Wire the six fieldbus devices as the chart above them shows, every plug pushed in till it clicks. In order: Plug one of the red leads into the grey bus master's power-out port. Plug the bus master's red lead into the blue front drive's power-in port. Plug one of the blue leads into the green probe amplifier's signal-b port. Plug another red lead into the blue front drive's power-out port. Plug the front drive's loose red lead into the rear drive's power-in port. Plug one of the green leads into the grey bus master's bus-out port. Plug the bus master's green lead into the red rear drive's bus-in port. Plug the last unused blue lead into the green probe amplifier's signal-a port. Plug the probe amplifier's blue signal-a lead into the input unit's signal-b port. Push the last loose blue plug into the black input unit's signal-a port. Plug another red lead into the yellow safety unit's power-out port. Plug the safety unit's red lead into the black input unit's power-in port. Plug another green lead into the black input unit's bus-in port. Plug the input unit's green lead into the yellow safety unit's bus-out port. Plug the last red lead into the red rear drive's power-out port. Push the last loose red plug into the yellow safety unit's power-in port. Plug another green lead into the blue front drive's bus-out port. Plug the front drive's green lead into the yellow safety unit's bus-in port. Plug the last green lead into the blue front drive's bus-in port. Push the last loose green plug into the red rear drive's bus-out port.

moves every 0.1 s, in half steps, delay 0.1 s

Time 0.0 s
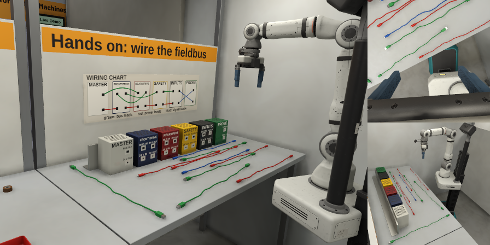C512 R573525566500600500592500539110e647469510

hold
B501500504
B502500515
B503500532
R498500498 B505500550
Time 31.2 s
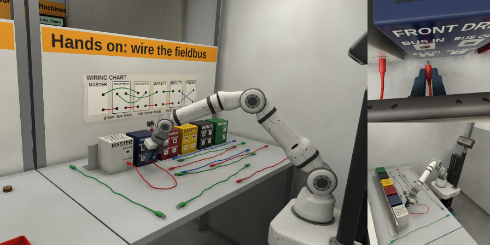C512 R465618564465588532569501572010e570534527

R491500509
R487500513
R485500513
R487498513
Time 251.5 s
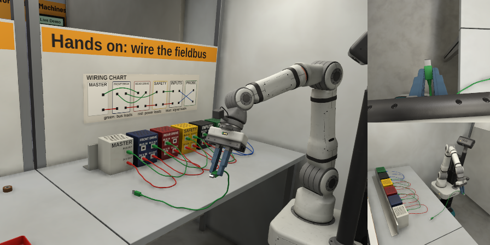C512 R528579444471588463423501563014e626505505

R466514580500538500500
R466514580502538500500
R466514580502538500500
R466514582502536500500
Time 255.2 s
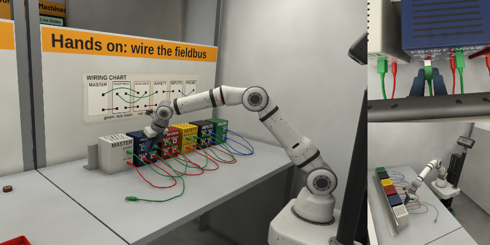C512 R463605566466589531568500574014e572532528

R485500513
R485498513
R487498511
hold
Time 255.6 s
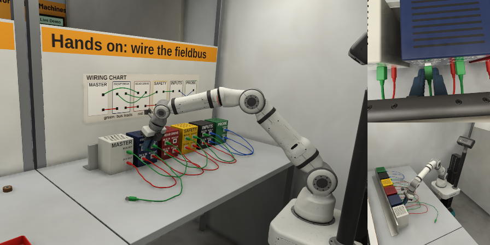C512 R462604567467589531568500573014e569535529

R489500509
R489498509
R489498509
R489498509
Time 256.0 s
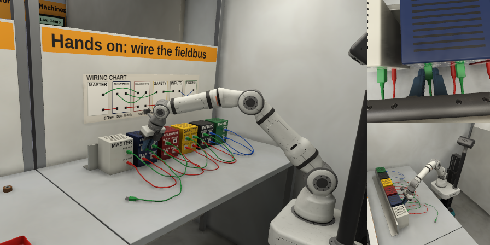C512 R461605568467589531568500573014e569536529

R487498511
R487500513
hold
hold
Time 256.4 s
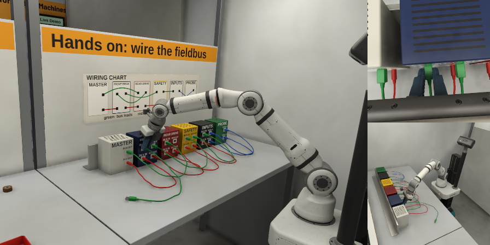C512 R461604568468590530568500573014e568536529

R498502502502500502500
R498500502504500504516
hold
hold
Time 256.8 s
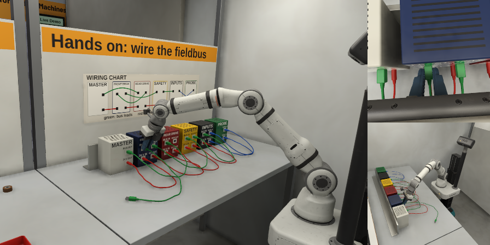C512 R461604568467589532568500573017e569535529

R500500502500498502500
hold
hold
R500496498
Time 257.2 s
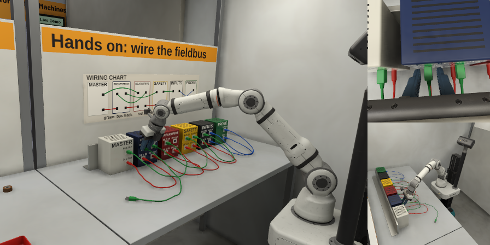C512 R461605568466589531568500574030e570535529

R509480491
R518464479
R521458455500496500500
R519464431500490500500
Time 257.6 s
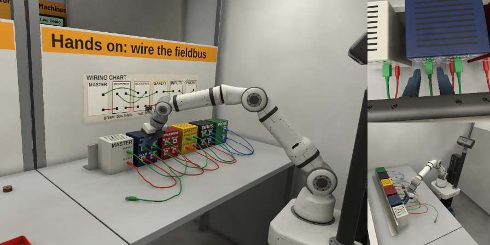C512 R464598563465588531567500575030e574530526

R511480407500484500500
R504496394500478500500
R498508390500474500500
R496514391500472500500
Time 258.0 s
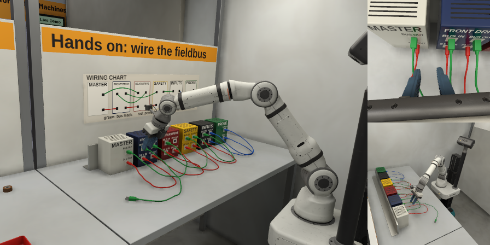C512 R465597541460588525554500584030e579525518

R494516391500470500500
R494518389500468500500
R494518389498468500500
R494518389498470500500
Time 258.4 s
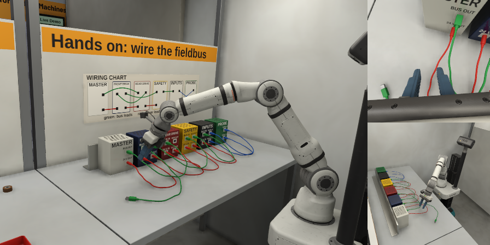C512 R464600517456588516533500594030e579524510

R494522391500472500500
R494528393500472500500
R495538405500474500500
R496548421498480500500
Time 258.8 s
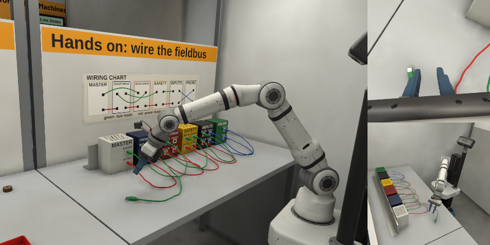C512 R463607494453588507513499599030e577526503

R498554446498484500500
R499554466500488500500
R499548482
R499538492
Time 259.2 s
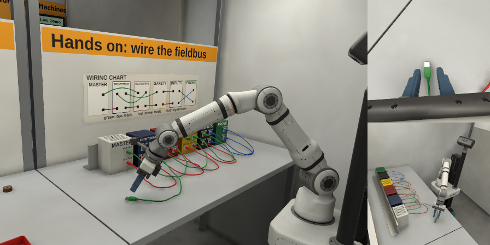C512 R462618486453588502505500600030e574530500

R500520498
hold
hold
hold
hold
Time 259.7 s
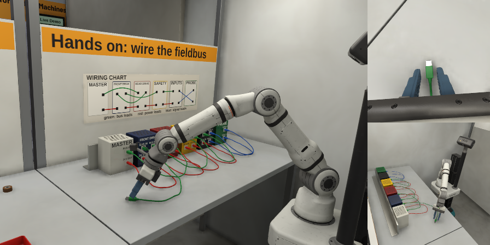C512 R462621485453588502505500600030e573530500

R500504500
R500508500
R500510500
R500508500
R500508500
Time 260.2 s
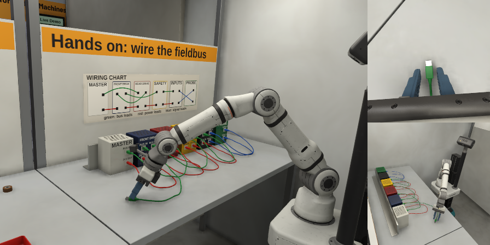C512 R462623485453588502505500600030e572531499

R500508500
R500510500
R500510500
R500508500
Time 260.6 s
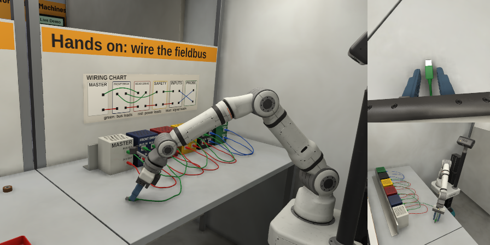C512 R462625485453588502505500600030e571532499

R500506500
R500506500
R500506500
R500500500
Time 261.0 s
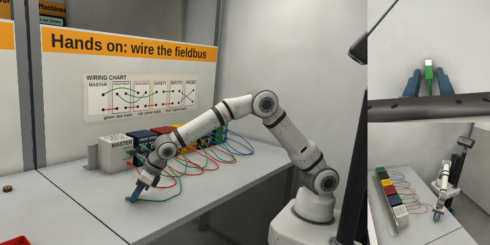C512 R462626485453588502505500600030e571532499

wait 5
R500500500500500500470
hold
hold
hold
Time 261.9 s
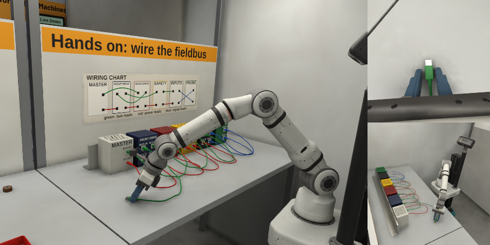C512 R462626485453588502505500600015e571532499

hold
hold
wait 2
R502478502
R504456504
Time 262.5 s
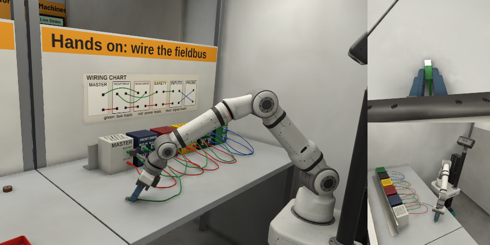C512 R462626485453588502505500600014e572531499

R507434513500502500500
R514428525500506500500
R529432546500508500500
R541440567500510500500
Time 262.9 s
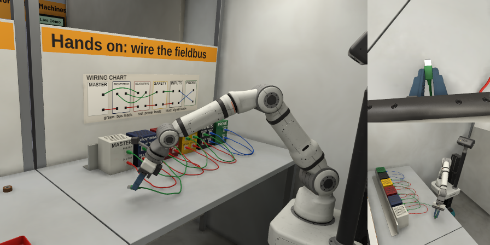C512 R464612489453588504508500600014e579525503

R548458582500514500500
R552476588500516500500
R551486590500516498500
R553490592500516498500
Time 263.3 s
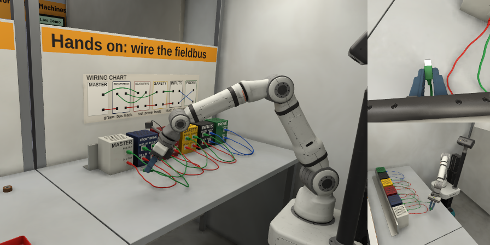C512 R475604508453588508518500598014e590517509

R553492592500518500500
R553492592500518500500
R553492592502518498500
R553492592502520498500
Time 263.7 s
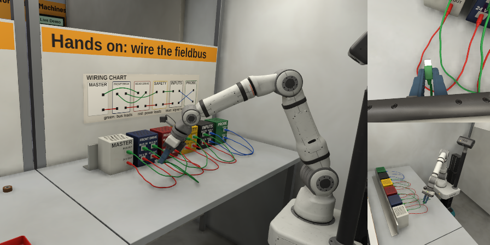C512 R487602528455588514530501595014e599512515

R553492592500520500500
R553492592500520500500
R553492592502518498500
R553492592502518498500
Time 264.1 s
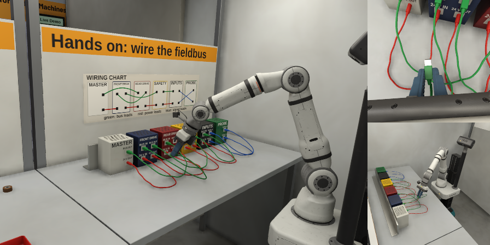C512 R498600548458588520544501590014e607510519

R551494594500518500500
R549496596500518500500
R543498597500518500500
R537500599502518500500
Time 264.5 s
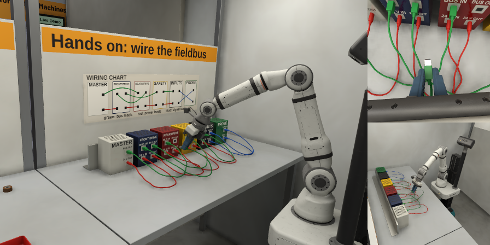C512 R509599569461588525556501583014e611509524

R523506600502516498500
R507512597500514498500
R482520581500512500500
R461524561502508500500
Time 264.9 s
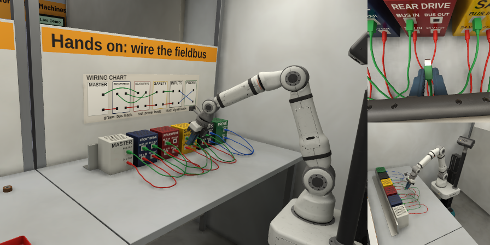C512 R513601590465589529565501576014e606512532

R454518547502506500500
R459512537
R470504528
R478500520
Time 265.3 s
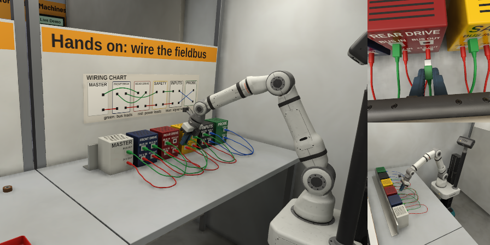C512 R504605600466589531567500574014e597517538

R489500511
R498500504500502500500
R500498500
hold
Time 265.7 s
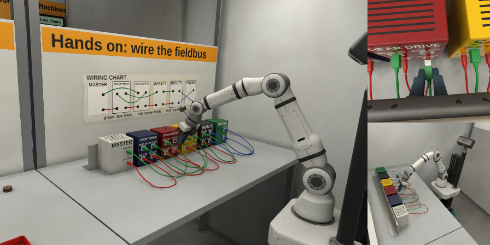C512 R501605602466589532568500573014e595518539

hold
hold
R496500502
R492498505
R487498509
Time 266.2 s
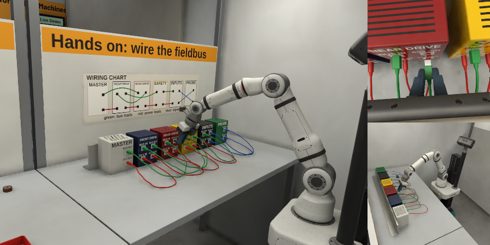C512 R500605603466589532568500573014e595519540

R487500513
R485500515
R485500513
R485502513
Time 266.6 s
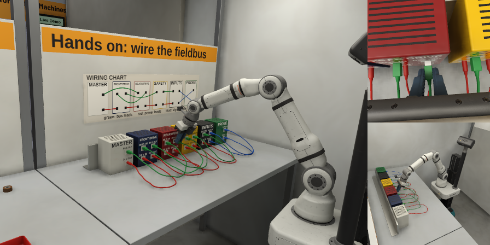C512 R498604605466589531568500573014e592521541

R487502511
R487502511
hold
R491502507
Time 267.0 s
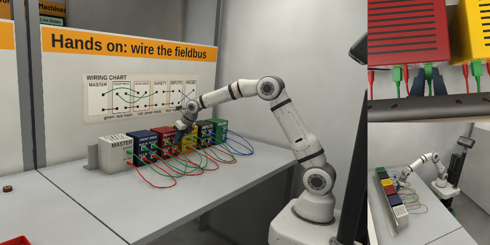C512 R497604606467589531568500573014e591522542

R489502509
R487502511
hold
R485502513
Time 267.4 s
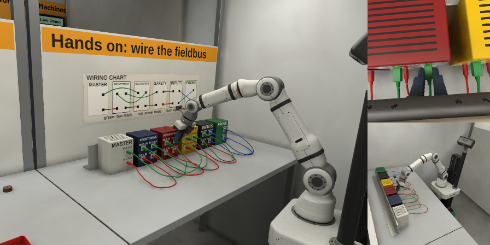C512 R497604606467589531568500573014e590522543

hold
hold
hold
R498502502502500502500
R498502502504498504516
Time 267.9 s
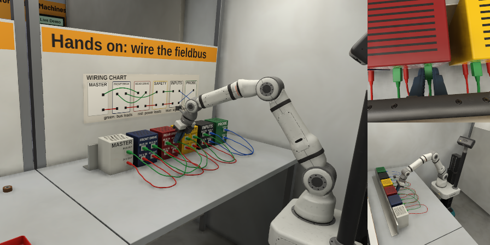C512 R497604606467590530568500573014e591522542

hold
hold
hold
R502496496500500500520
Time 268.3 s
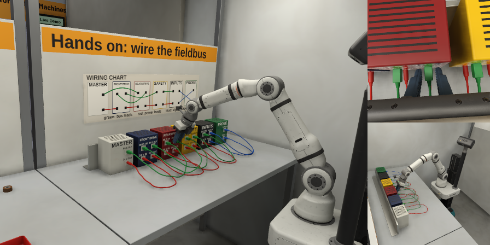C512 R496605607466589531568500574030e591522542

R509484491
R515466485
R526448476498500498500
R534438468496500496500
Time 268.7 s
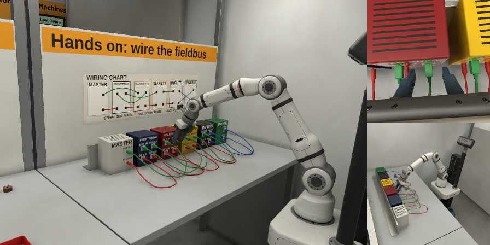C512 R499600604466589531568500574049e595518539

R541432463493500491500
R545426457489500489500
R547424455487500487500
R547426455485500485500
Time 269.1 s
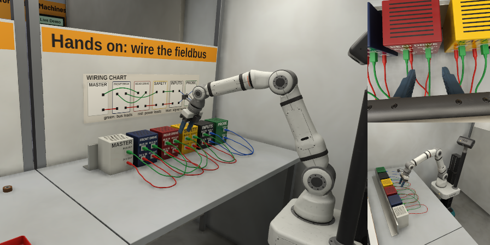C512 R508584596472592526568500574049e604513533

R543430457487500485500
R539438461489500487500
R535446466491500489500
R530456472493500491500
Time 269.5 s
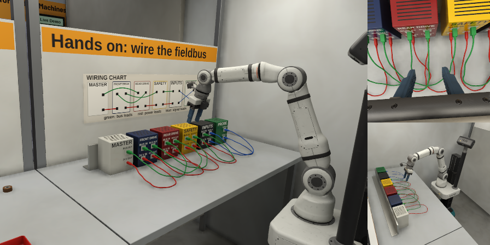C512 R517570587481597518568500574049e609510530

R524466478494500494500
R517474483
R509484493498500498500
hold
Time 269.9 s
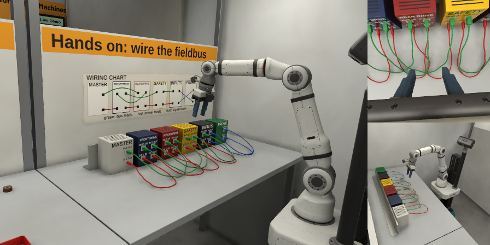C512 R522563582484598515568500574049e612509528

hold
hold
hold
hold
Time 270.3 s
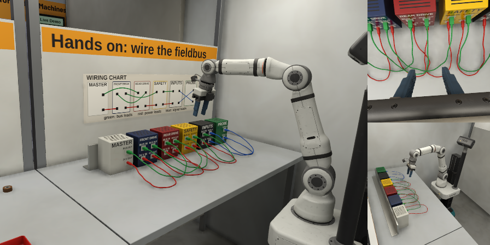C512 R522563583485598514568500574049e611509528

hold
hold
hold
hold
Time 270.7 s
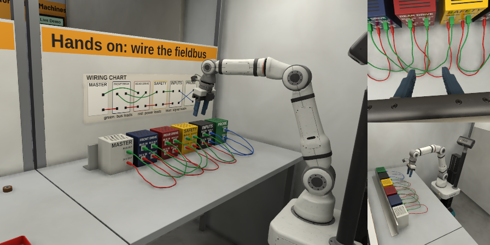C512 R522563583485598514568500574049e611509528

hold
hold
hold
hold
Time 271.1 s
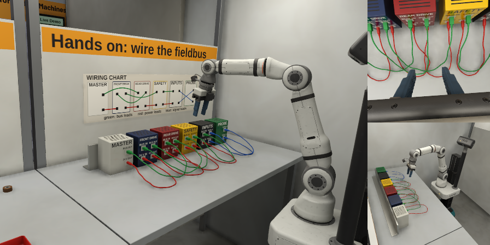C512 R522563583485598514568500574049e611509528

done
